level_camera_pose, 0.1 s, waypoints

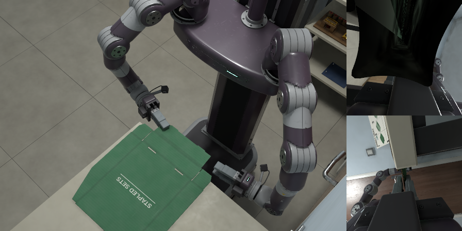R 38 1330 816, 56 0 -83, 0 100 0, 12. L 223 1328 650, -84 0 55, 0 -100 0, 28. Base. Camera 2192, 4 84 55, 100 -5 0
R510832454556500417500600500012 L556832413416500555500400500028 B500500500

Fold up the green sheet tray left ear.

R509832454556501417499600500009 B500499500
